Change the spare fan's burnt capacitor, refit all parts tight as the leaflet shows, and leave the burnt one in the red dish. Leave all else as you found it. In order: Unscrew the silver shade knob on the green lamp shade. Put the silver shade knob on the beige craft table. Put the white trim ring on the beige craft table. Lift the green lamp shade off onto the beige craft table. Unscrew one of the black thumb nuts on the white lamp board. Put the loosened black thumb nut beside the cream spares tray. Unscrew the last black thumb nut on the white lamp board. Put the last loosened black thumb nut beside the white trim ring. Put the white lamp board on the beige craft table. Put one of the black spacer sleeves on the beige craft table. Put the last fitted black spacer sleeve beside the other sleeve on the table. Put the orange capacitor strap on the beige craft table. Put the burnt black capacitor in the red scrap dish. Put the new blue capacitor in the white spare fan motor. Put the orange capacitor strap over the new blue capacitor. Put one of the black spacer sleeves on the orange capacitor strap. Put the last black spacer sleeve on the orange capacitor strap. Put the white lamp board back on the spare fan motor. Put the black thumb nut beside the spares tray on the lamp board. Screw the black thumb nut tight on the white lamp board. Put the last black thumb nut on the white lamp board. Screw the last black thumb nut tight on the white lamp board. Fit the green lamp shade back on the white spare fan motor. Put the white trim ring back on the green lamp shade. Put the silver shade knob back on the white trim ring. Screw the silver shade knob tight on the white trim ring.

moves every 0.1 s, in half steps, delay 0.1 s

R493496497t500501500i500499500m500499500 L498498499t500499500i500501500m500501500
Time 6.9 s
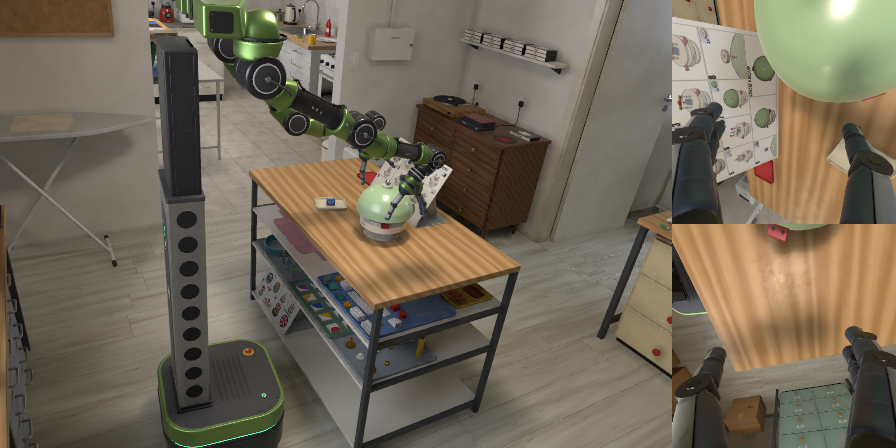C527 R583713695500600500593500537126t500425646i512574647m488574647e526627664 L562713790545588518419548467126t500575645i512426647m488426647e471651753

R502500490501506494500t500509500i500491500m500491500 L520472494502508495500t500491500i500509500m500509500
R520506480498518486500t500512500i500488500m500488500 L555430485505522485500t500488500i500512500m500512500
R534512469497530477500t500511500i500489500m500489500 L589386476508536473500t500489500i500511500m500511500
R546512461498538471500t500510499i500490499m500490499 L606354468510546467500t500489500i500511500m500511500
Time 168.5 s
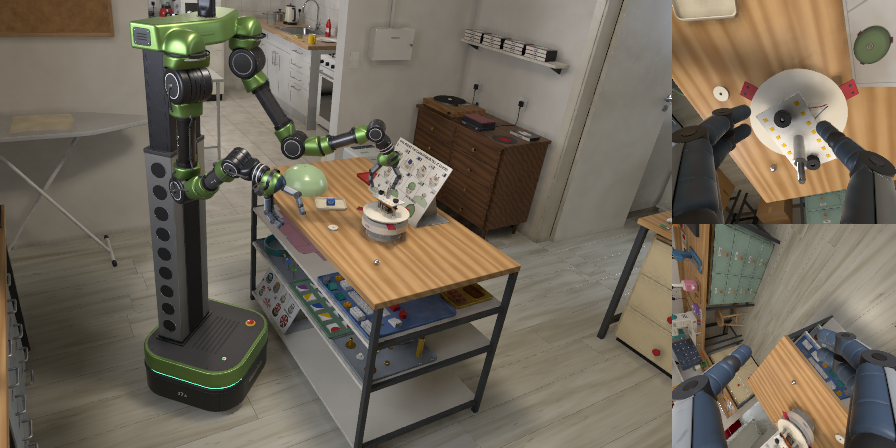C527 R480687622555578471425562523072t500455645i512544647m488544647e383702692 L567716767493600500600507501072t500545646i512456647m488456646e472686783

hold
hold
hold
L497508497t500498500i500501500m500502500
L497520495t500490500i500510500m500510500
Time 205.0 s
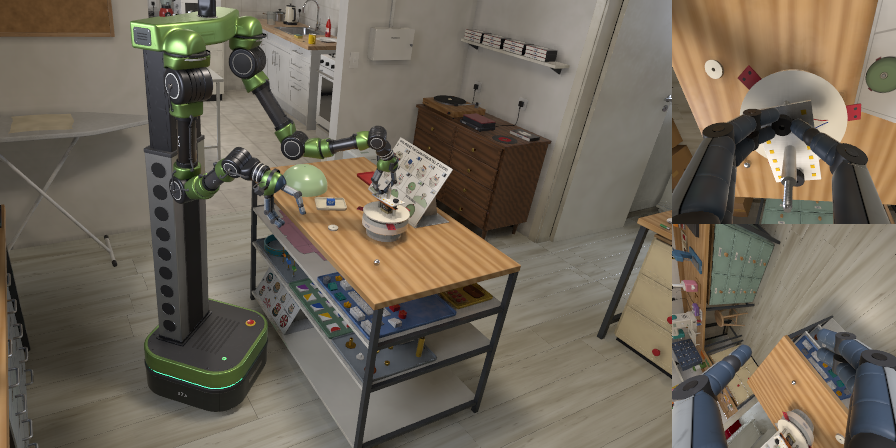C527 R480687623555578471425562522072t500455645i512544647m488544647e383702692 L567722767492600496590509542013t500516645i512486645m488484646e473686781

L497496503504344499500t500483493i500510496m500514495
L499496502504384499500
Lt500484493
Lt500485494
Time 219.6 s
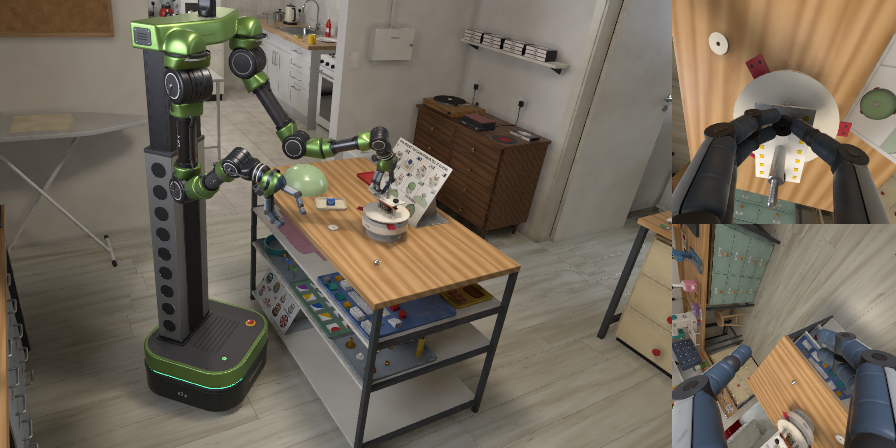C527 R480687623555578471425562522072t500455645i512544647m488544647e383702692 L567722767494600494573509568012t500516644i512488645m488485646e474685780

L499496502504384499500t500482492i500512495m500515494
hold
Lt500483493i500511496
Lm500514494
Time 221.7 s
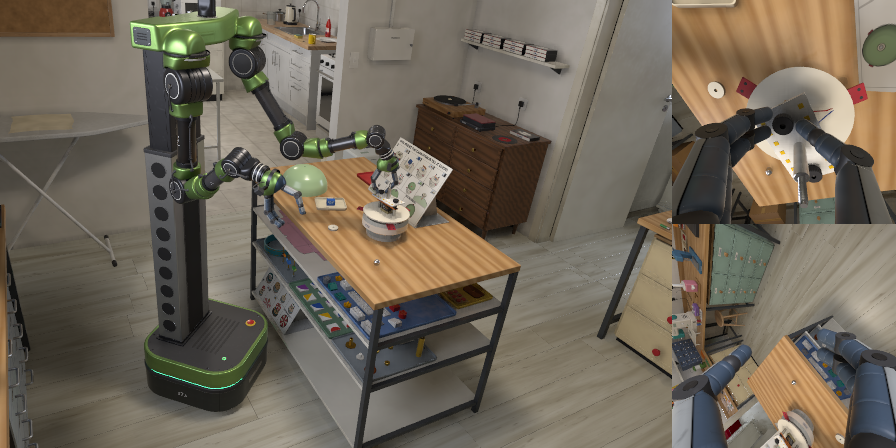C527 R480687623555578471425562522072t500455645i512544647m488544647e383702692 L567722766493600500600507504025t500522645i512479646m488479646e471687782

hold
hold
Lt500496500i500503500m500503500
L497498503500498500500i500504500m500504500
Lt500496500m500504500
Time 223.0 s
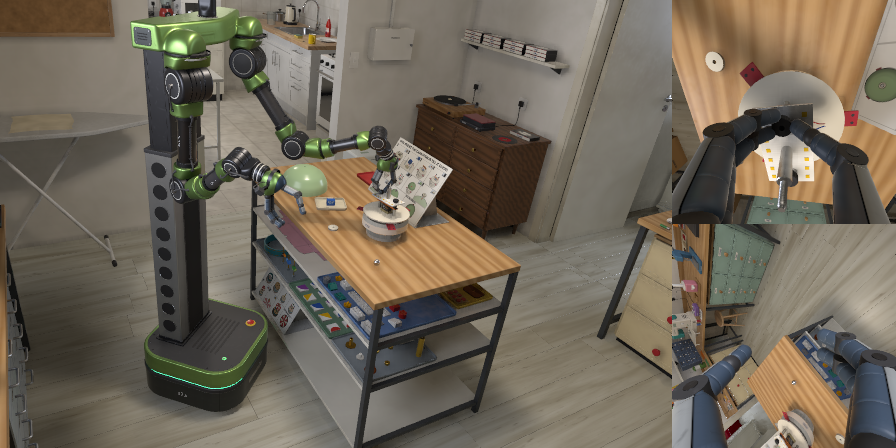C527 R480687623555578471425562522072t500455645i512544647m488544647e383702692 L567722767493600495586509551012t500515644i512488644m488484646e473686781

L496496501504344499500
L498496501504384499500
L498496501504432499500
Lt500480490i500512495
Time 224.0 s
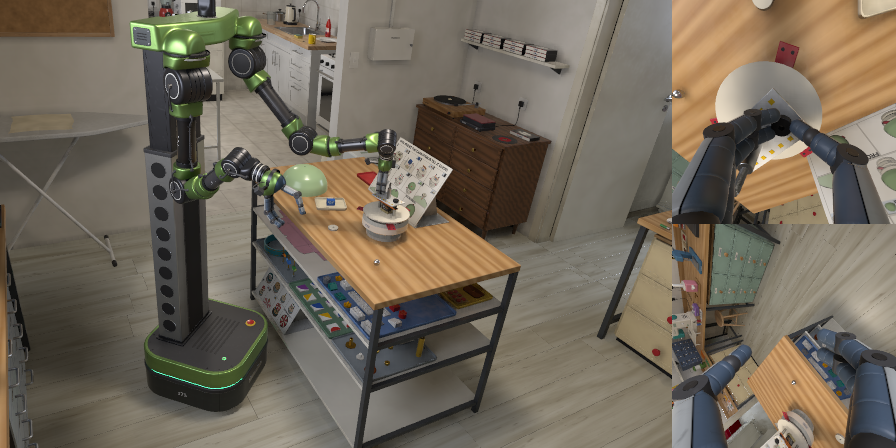C527 R480687623555578471425562522072t500455645i512544647m488544647e383702692 L566722767498600493519507598012t500515644i512487645m488484646e481679776

L502498499500540500500t500502500i500498500m500498500
L502498499499576498500t500503500i500497500m500497500
L502498499499602498500
L500498500499616498500
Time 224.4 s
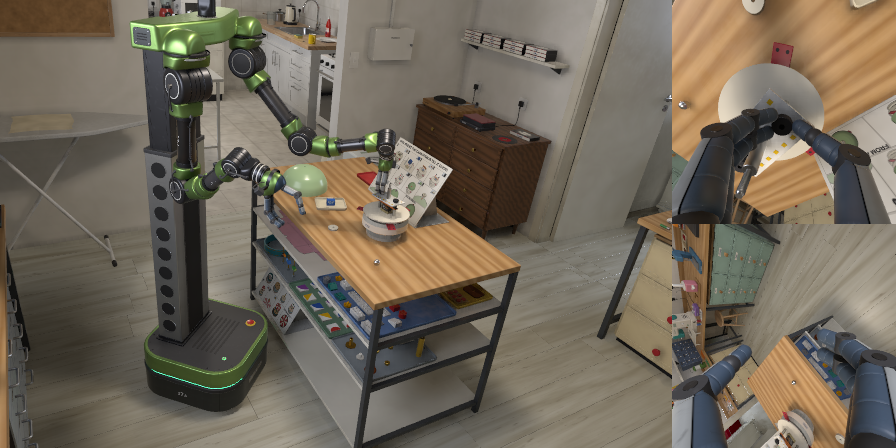C527 R480687623555578471425562522072t500455645i512544647m488544647e383702692 L567722767497600493536508593018t500518644i512484645m488482646e480680777

L500498500499620498500
L500498500499622498500
L500498500499624498500t500499500
L500498500499618498500
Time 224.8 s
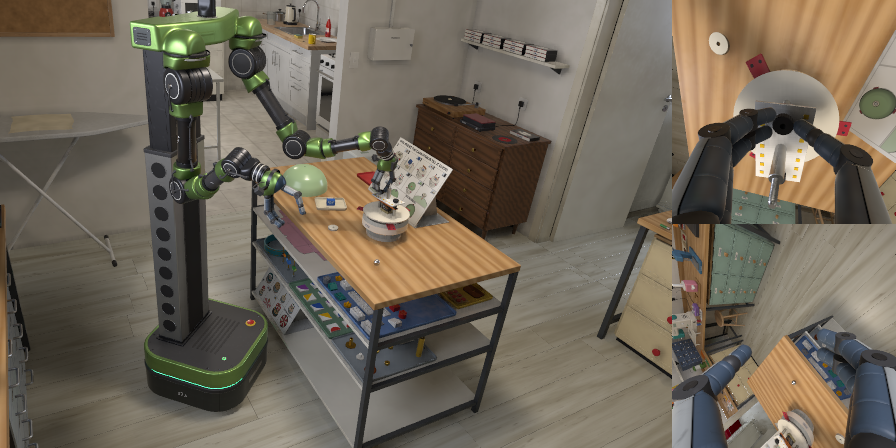C527 R480687623555578471425562522072t500455645i512544647m488544647e383702692 L567722766493600496584508553020t500519644i512483645m488480646e474685780

L499498502499586496500
hold
L499498502499520498500t500499499
hold
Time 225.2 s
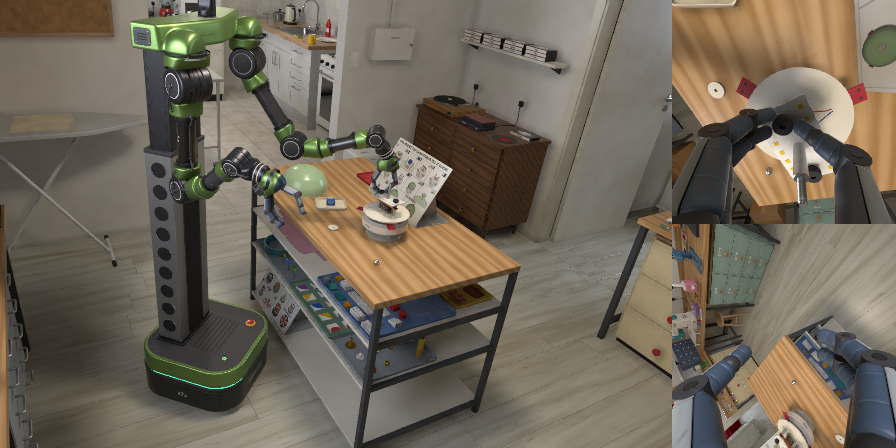C527 R480687623555578471425562522072t500455645i512544647m488544647e383702692 L567722766493600499600507504020t500519644i512483645m488480646e471687783

hold
hold
Lt500500502i500501501m500504500
L498498501500498500500i500502501
L498498501500496500500t500499501m500504500
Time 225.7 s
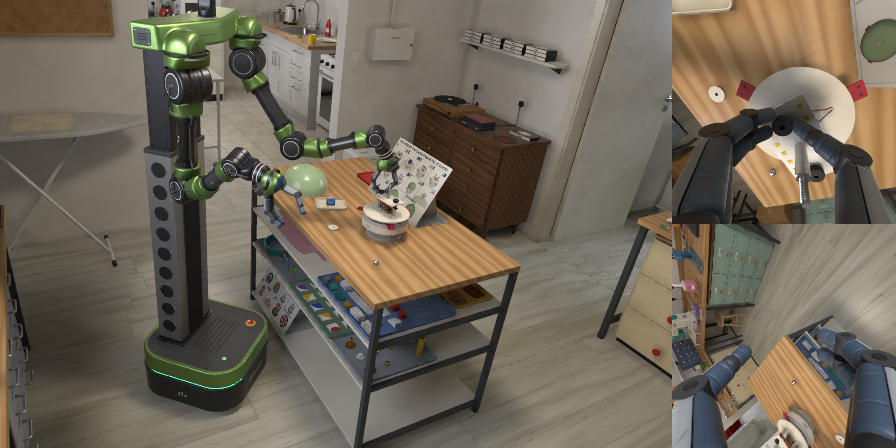C527 R480687623555578471425562522072t500455645i512544647m488544647e383702692 L567722767493600500600507501019t500519645i512483646m488482646e471687783

Lt500501500i500499500m500501500
L498498501500496500500t500491497i500506498m500507498
L496498501500488500500t500488495i500508497m500510496
L496498501500446500500
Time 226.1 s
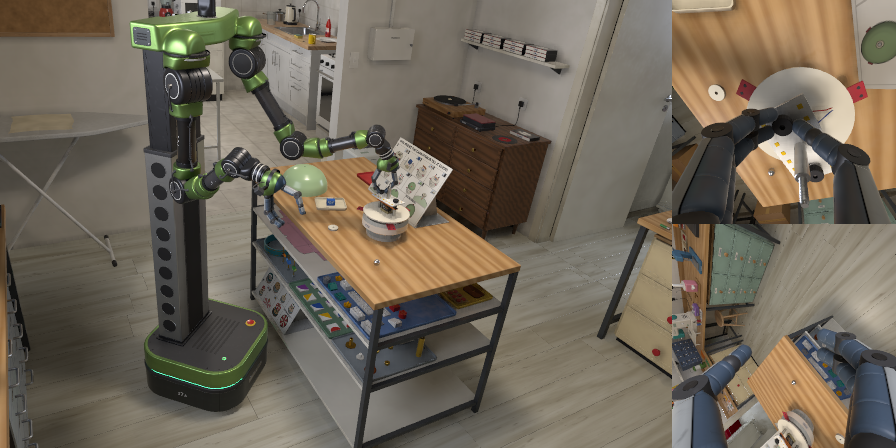C527 R480687623555578471425562522072t500455645i512544647m488544647e383702692 L567722767492600500600508503015t500517645i512486646m488483647e471687783

L494498502500400500500t500488495i500507497m500511496
L494498502500364500500t500487495i500508497m500512496
L496498501502346499500t500485493i500509496m500513495
L496498501502340499500t500482492i500510496m500514494
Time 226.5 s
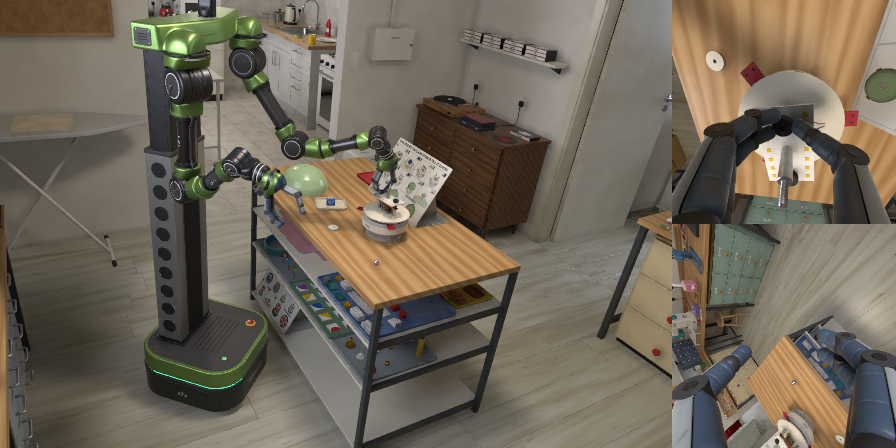C527 R480687623555578471425562522072t500455645i512544647m488544647e383702692 L567722767493600495585509551013t500517644i512488645m488484646e473686781

L496496501504344499500t500481491i500511495m500516493
L499496502504386499500t500480491i500512495m500517493
L499496502504432499500t500479490i500513494m500519492
L501496502i500514494
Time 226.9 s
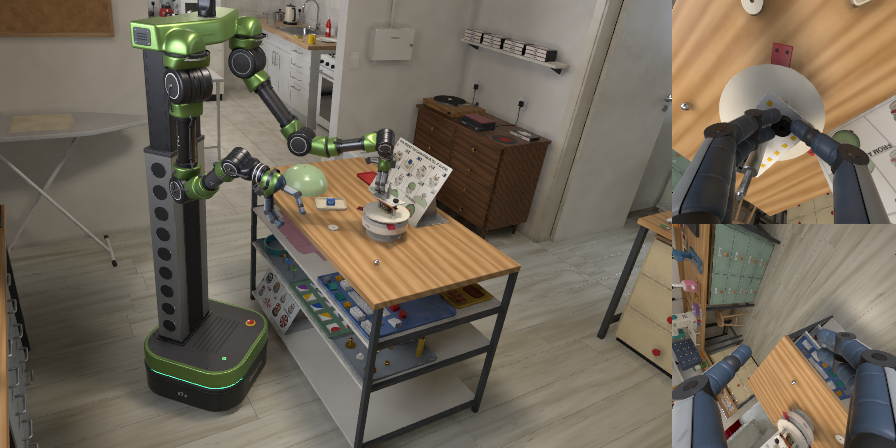C527 R480687623555578471425562522072t500455645i512544647m488544647e383702692 L566722767498600492527508596012t500515643i512488645m488484646e480680777

hold
hold
hold
L501496502500502500500t500485493i500510496m500514494
L502496501500510500500t500495498i500504499m500505498
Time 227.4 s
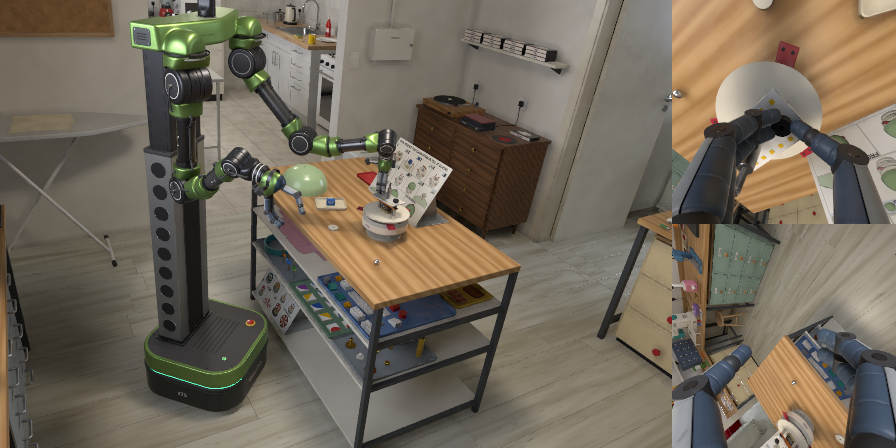C527 R480687623555578471425562522072t500455645i512544647m488544647e383702692 L566722767498600493519507598012t500515643i512488645m488484646e481679776

L502496501500540500500t500501500i500499500m500499500
L502496499500576500500t500502500i500498500m500498500
L502498499499604498500t500503500i500498500m500497500
L500498500499618498500
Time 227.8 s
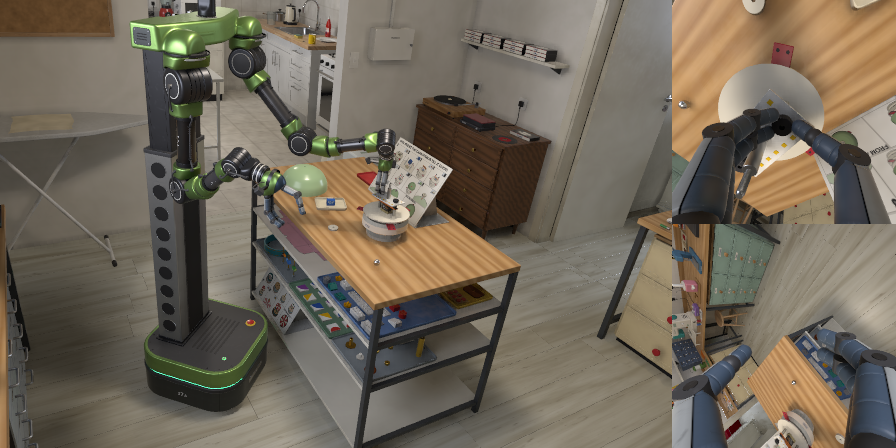C527 R480687623555578471425562522072t500455645i512544647m488544647e383702692 L567722767497600493535508593016t500518644i512486645m488482646e480680777

L501498502499622498500i500500499
L500498500499622498500i500500499
L500498500499622498500
L500498500499616496500
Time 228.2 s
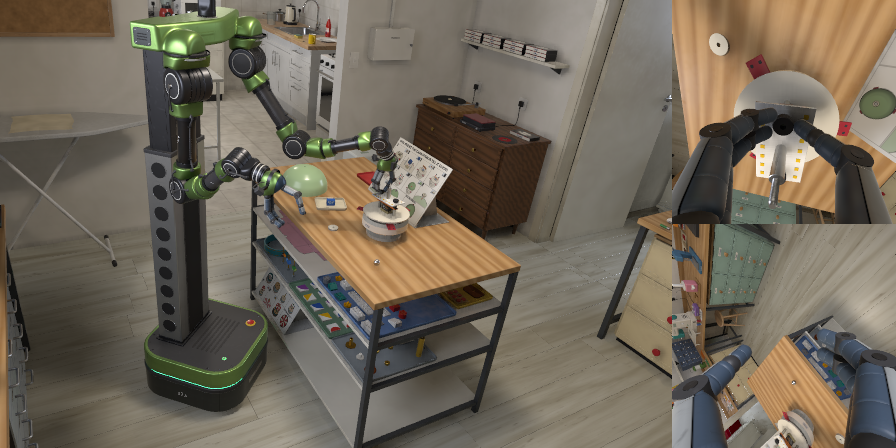C527 R480687623555578471425562522072t500455645i512544647m488544647e383702692 L567722766493600496584508553020t500520644i512484645m488480646e474685780

L500498500499586496500
hold
hold
Lt500498500
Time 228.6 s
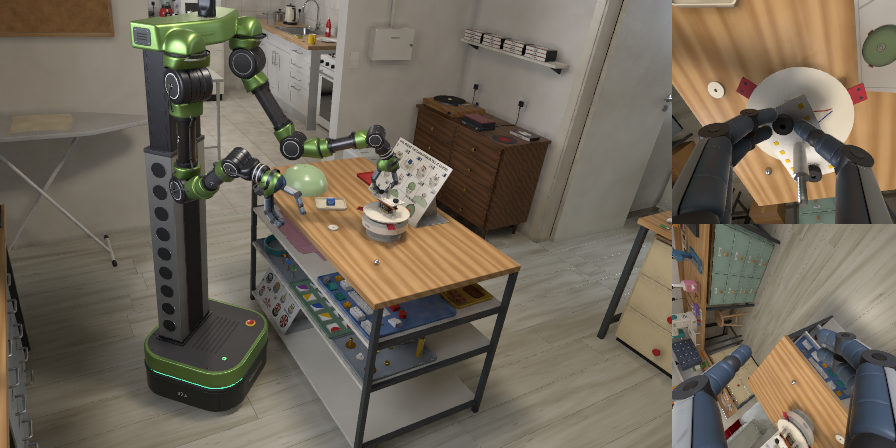C527 R480687623555578471425562522072t500455645i512544647m488544647e383702692 L567721766493600500600507504020t500520644i512484645m488480646e471687783

L498498501500502500500
Lt500499500
hold
Lt500500502i500500502m500503501
L496498501500498500500t500499502i500501502m500504501
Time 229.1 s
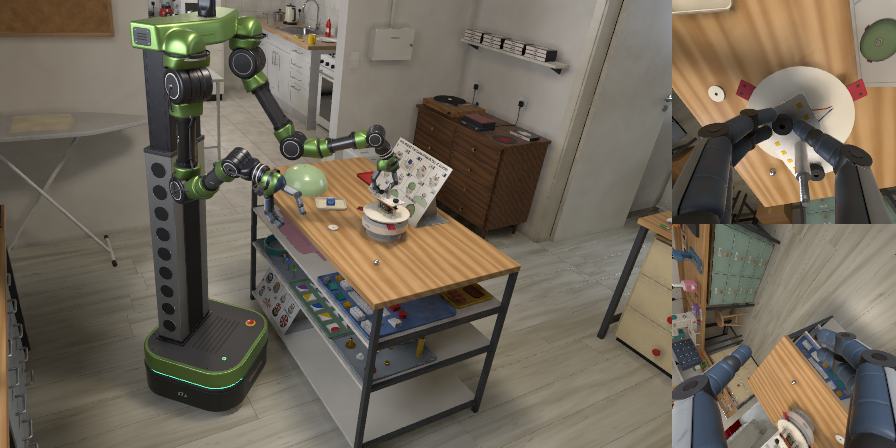C527 R480687623555578471425562522072t500455645i512544647m488544647e383702692 L567721766493600500600507501019t500518644i512484645m488480646e471687783

Lt500498501m500504500
L496498501500496500500t500494498i500504499m500505498
Lt500483492i500513495m500514494
L498500501500496500500t500475487i500519491m500520491
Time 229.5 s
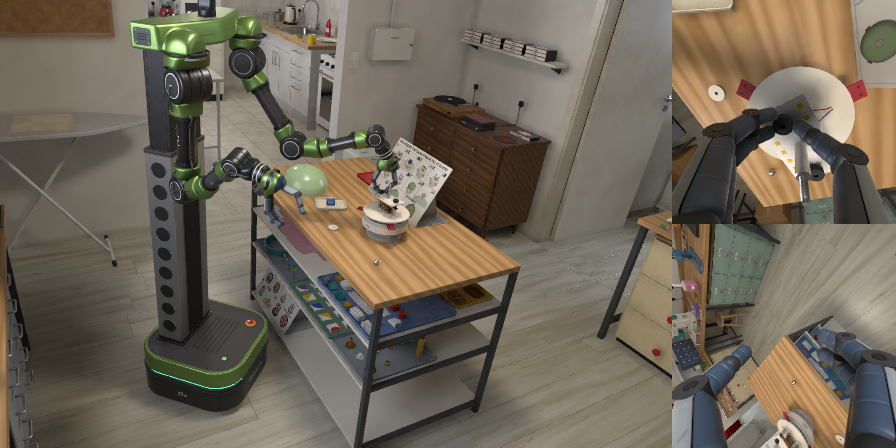C527 R480687623555578471425562522072t500455645i512544647m488544647e383702692 L567721766493600500600507503015t500517645i512485646m488484646e471687783

L496498501500488500500t500479490i500515494m500517494
L494496502500448500500t500481491i500513494m500516494
L494496502500402500500i500513495
L495498503500364500500t500482492i500512495m500515494
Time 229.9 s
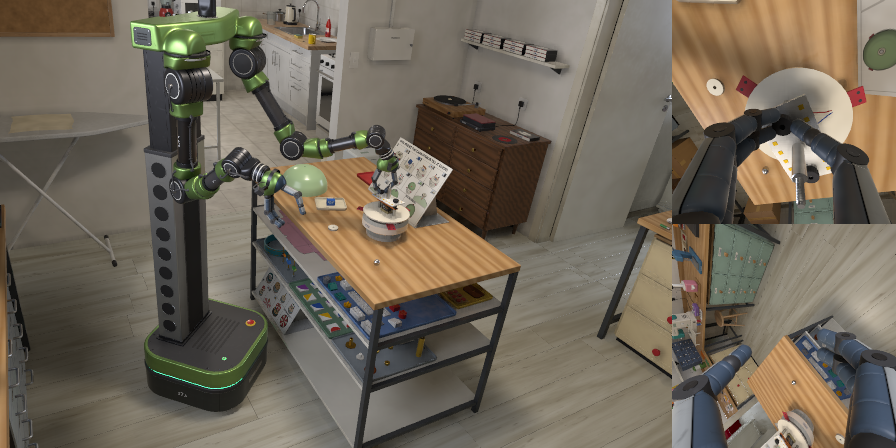C527 R480687623555578471425562522072t500455645i512544647m488544647e383702692 L567722766493600498598508516012t500516644i512487645m488485646e471687782

L495496503500346500500m500514494
L494496502502338499500
L495496503504344499500m500514495
L497496503504384501500t500482493i500511496
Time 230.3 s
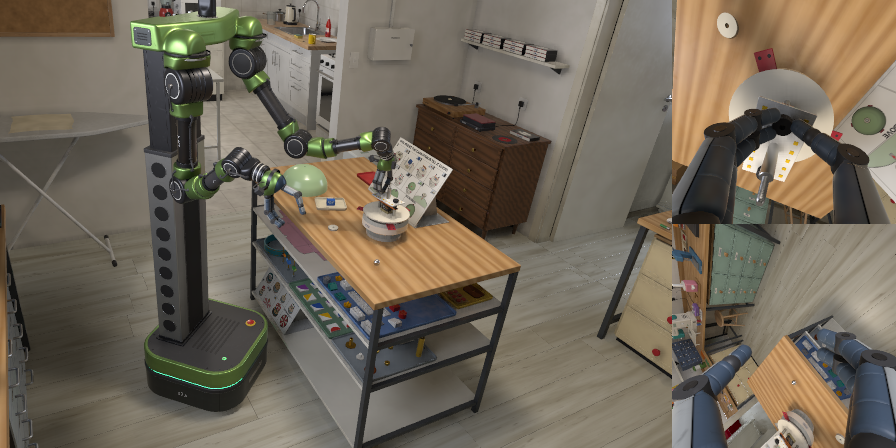C527 R480687623555578471425562522072t500455645i512544647m488544647e383702692 L567722767495600492556509582012t500516644i512488645m488485646e476683779

L497496503504432501500
hold
Lt500484493
Lt500485494i500511496m500513495
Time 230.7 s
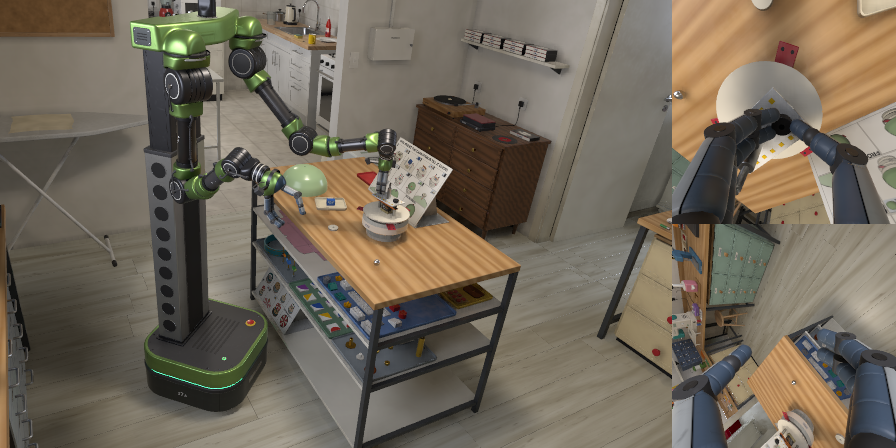C527 R480687623555578471425562522072t500455645i512544647m488544647e383702692 L566721767498600493520507598012t500515644i512487646m488484646e481679776

Lt500487495i500510496
Lt500490496i500507497m500509496
L498498501500502500500t500496499i500503499m500503499
L498498501500510500500t500501500i500499500m500499500
L500498500499540498500t500502500i500498500m500498500
L500498500499576498500t500503500i500497500m500497500
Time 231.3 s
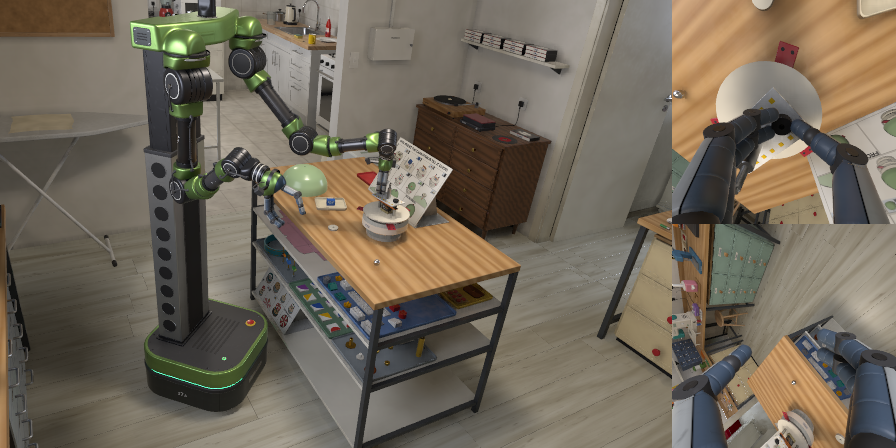C527 R480687623555578471425562522072t500455645i512544647m488544647e383702692 L566721767498600493521507598015t500516645i512486646m488483647e481679776

L500498500499604498500t500503500i500497500m500497500
L500498500500616500500t500503500i500497500
L500498500499620498500
L500498500499622498500i500497500m500499500
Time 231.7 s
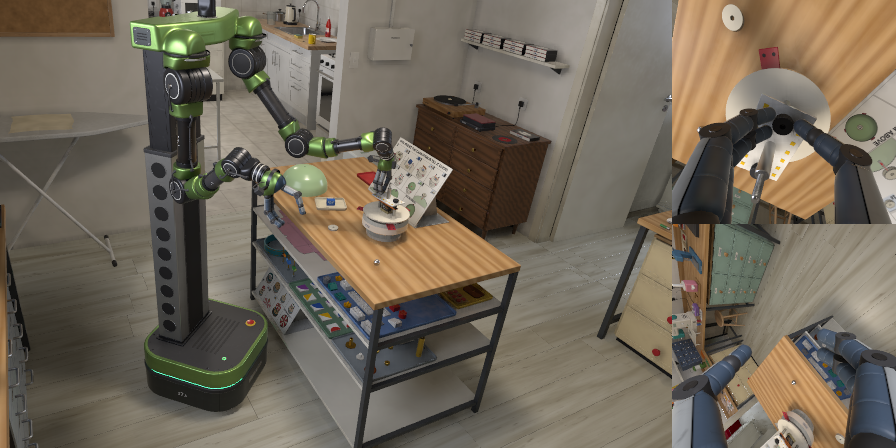C527 R480687623555578471425562522072t500455645i512544647m488544647e383702692 L567721767495600494562508578022t500520645i512482646m488480647e476683778

L500498500499622498500t500501500i500497500m500499500
L500498500499616496500
L500498500499586496500t500501501m500499500
hold
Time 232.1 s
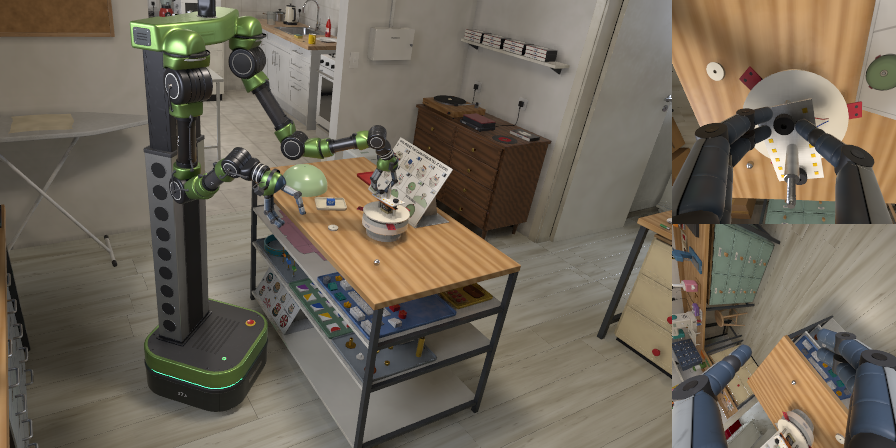C527 R480687623555578471425562522072t500455645i512544647m488544647e383702692 L567721766492600498597508523025t500522645i512479646m488479647e472686781

hold
Lt500501500
L498498501500502500500
hold
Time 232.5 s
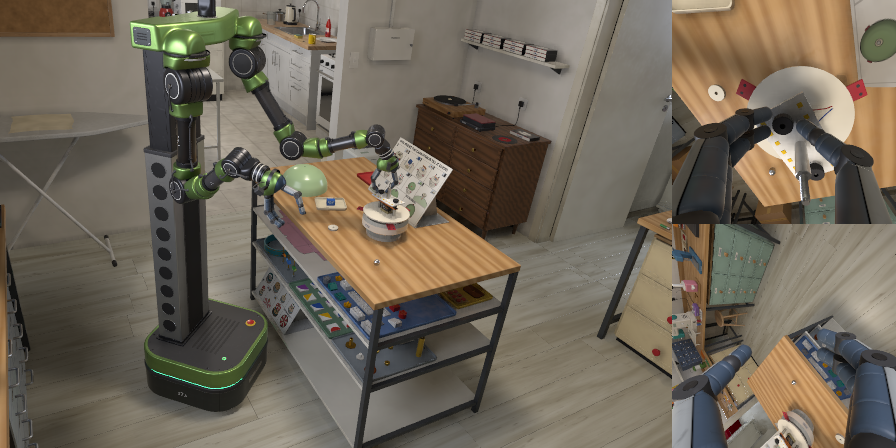C527 R480687623555578471425562522072t500455645i512544647m488544647e383702692 L567721766493600499600507502027t500522646i512479646m488478647e471687783

hold
Lt500496500i500503500m500505500
L496500501500498500500t500495500i500504500
L496500501500496500500t500495500i500504500m500505500
Lt500495500i500504500m500504500
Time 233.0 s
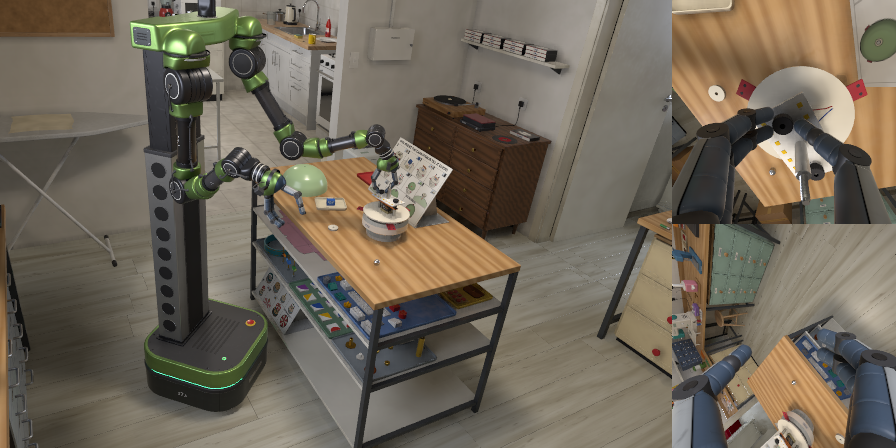C527 R480687623555578471425562522072t500455645i512544647m488544647e383702692 L567721766493600500600507502020t500519646i512481646m488482647e471687783

L498498501500496500500t500497499i500501500m500502499
L498498501500488500500t500489496i500507498m500508497
L496500501500448500500t500482491i500512495m500514494
L495500503501402502500t500481491i500512495m500515494
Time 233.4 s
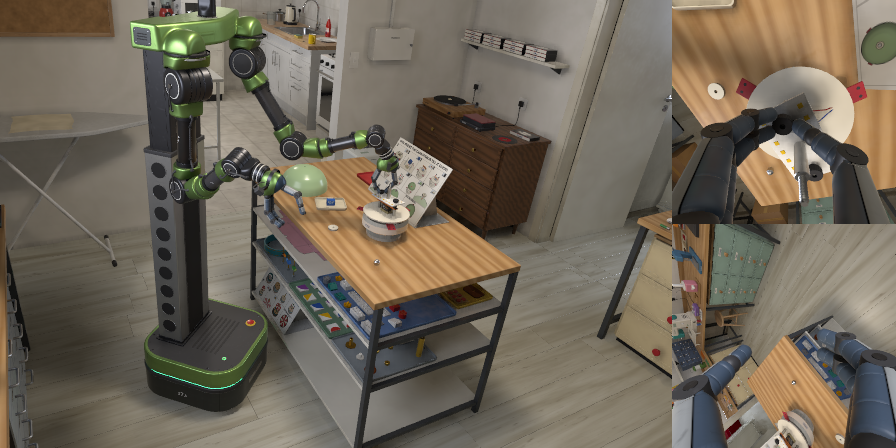C527 R480687623555578471425562522072t500455645i512544647m488544647e383702692 L567721766493600499600507506015t500517645i512485646m488484646e471687783

L495498503501364502500t500482492i500511496m500515494
L495498503502346499500t500482492m500515494
L494498502502338499500t500481492i500511496m500516494
L496498501504344499500
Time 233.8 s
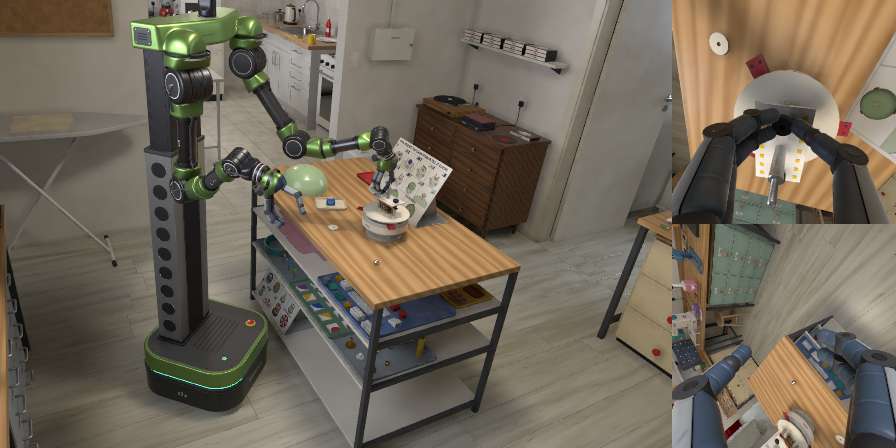C527 R480687623555578471425562522072t500455645i512544647m488544647e383702692 L567722767494600494573509568013t500516644i512487645m488485646e474685780

L496498501504384499500
hold
L499498502
Lt500483493i500510496
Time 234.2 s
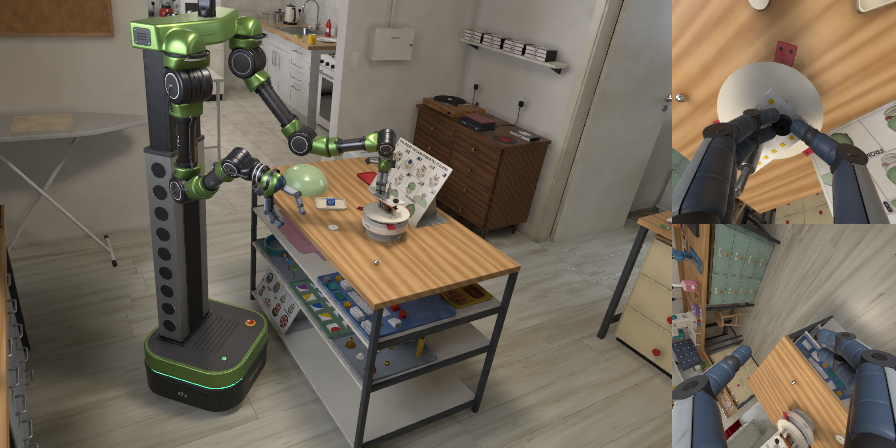C527 R480687623555578471425562522072t500455645i512544647m488544647e383702692 L566722767499600493522508597012t500515644i512487645m488485646e480679776

L501498502500496500500
hold
Lt500484493m500515494
Lt500488495i500508497m500511496
L498498501500502500500t500496499i500503499m500504499
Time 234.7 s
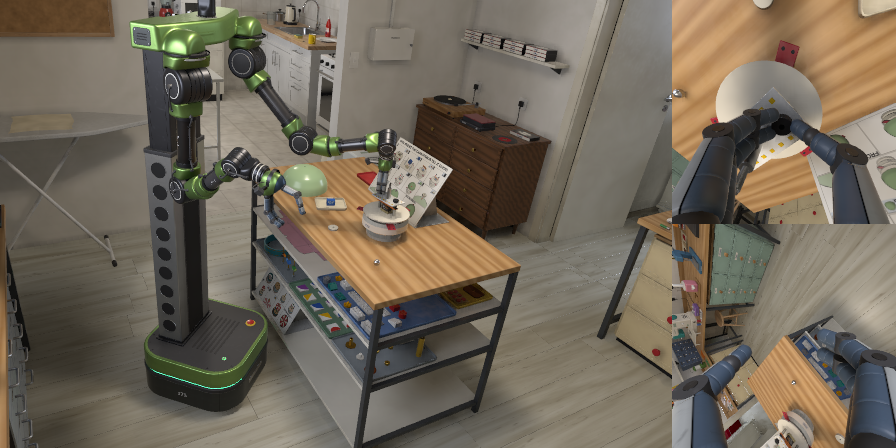C527 R480687623555578471425562522072t500455645i512544647m488544647e383702692 L567722767499600493519507598013t500515644i512486645m488485646e481679776

L498498501500510500500t500501500i500499500m500499500
L500498500500540500500t500502500i500498500m500498500
L500500500500576500500t500503500i500497500m500497500
L500500500500604500500t500503500i500497500m500497500
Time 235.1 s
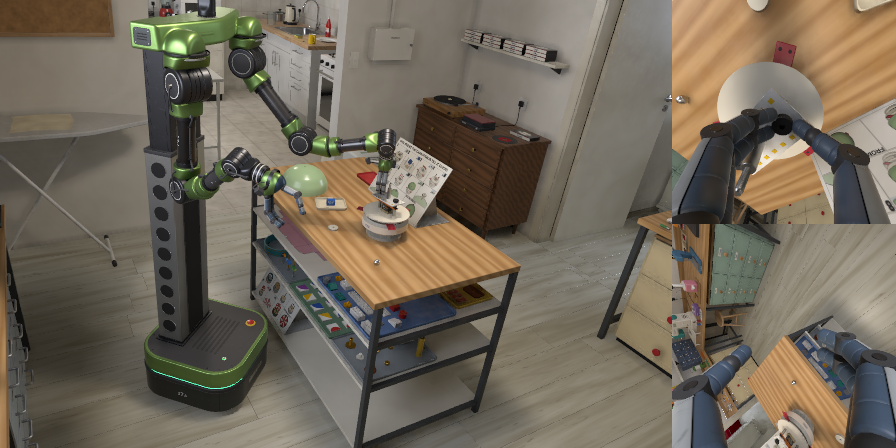C527 R480687623555578471425562522072t500455645i512544647m488544647e383702692 L567722767497600493530508595017t500518645i512484646m488483646e481679776

L498500501499616498500
L500498500499620498500i500498500m500498500
L498498501499622498500t500501500i500498500
L500498500499622498500t500502501i500497501m500498500
